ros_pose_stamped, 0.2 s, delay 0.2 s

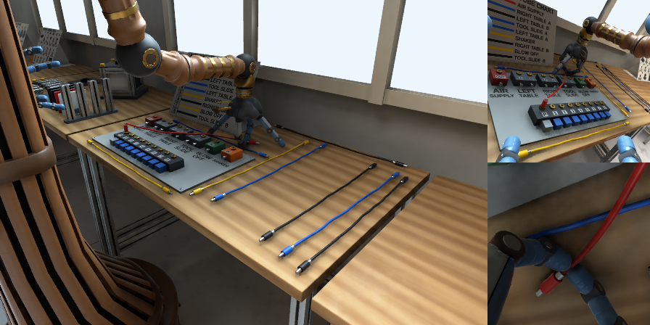R 613 -152 3, 0 0 -100, 90 43 0, 3, tips 0 -10 165, 146 0 158, -1 12 165, -146 0 158. L 123 297 244, 84 -55 1, -19 -26 95, 195, tips 0 110 179, 110 0 179, 0 -109 179, -109 0 179. Camera -220 -1006 505, 63 64 -44, 72 -70 0
right_pose: {position: {x: 0.6126, y: -0.1524, z: 0.0031}, orientation: {x: -0.535, y: -0.845, z: 0.001, w: 0.000}}
right_gripper: {position: 0.0027}
right_thumb: {thumb_x: 0.0000, thumb_y: -0.0102, thumb_z: 0.1649}
right_index: {index_x: 0.1459, index_y: 0.0000, index_z: 0.1575}
right_middle: {middle_x: -0.0006, middle_y: 0.0121, middle_z: 0.1649}
right_ring: {ring_x: -0.1457, ring_y: -0.0002, ring_z: 0.1579}
left_pose: {position: {x: 0.1231, y: 0.2973, z: 0.2440}, orientation: {x: 0.664, y: 0.229, z: 0.437, w: 0.562}}
left_gripper: {position: 0.1954}
left_thumb: {thumb_x: 0.0000, thumb_y: 0.1098, thumb_z: 0.1786}
left_index: {index_x: 0.1101, index_y: 0.0000, index_z: 0.1786}
left_middle: {middle_x: 0.0000, middle_y: -0.1094, middle_z: 0.1794}
left_ring: {ring_x: -0.1093, ring_y: 0.0000, ring_z: 0.1793}

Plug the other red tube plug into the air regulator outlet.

right_gripper: {position: 0.0000}
right_thumb: {thumb_x: 0.0000, thumb_y: -0.0039, thumb_z: 0.1602}
right_index: {index_x: 0.1389, index_y: 0.0000, index_z: 0.1635}
right_middle: {middle_x: 0.0003, middle_y: 0.0031, middle_z: 0.1592}
right_ring: {ring_x: -0.1367, ring_y: -0.0002, ring_z: 0.1649}
left_pose: {position: {x: 0.1233, y: 0.2972, z: 0.2440}, orientation: {x: 0.663, y: 0.228, z: 0.437, w: 0.563}}
left_thumb: {thumb_x: 0.0000, thumb_y: 0.1103, thumb_z: 0.1787}
left_index: {index_x: 0.1102, index_y: 0.0000, index_z: 0.1785}
left_middle: {middle_x: 0.0000, middle_y: -0.1098, middle_z: 0.1792}
left_ring: {ring_x: -0.1099, ring_y: 0.0000, ring_z: 0.1795}
